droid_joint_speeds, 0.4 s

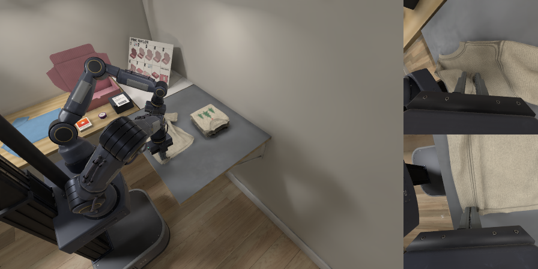R joints 10 35 33 114 -43 58 -39, 382 -124 827, -9 0 -100, 100 0 -9, 3. L joints 3 54 25 78 -40 91 -81, 466 155 830, -40 20 -89, 78 -42 -45, 20. Torso joints 430. Base. Camera 225 -729 1582, 38 57 -73, 79 -61 -7

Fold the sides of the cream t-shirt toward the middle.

[0.00, -0.03, 0.03, -0.03, 0.04, 0.06, -0.03, 0.92, -0.02, -0.01, 0.01, -0.04, 0.02, 0.06, -0.01, 0.78, 0.000, 0.000, 0.000, 0.000]
